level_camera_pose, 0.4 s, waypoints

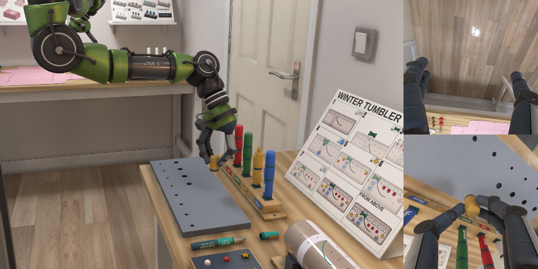R 44 422 1015, -7 100 6, -80 -9 60, 14, tips 0 -16 144, 12 16 146, -12 15 146. L -519 281 1857, 0 100 0, -93 0 -36, 126, tips 0 75 145, 12 -74 147, -12 -74 147. Base. Camera 519, 1 33 94, 100 -2 0
R511606504493600506420491560014t500500500i500500500m500500500 L370570714500600500407500464126t500500500i500500500m500500500 B500500500

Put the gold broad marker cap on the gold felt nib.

R530583504493599508421489560001t500511496i500490497m500492497
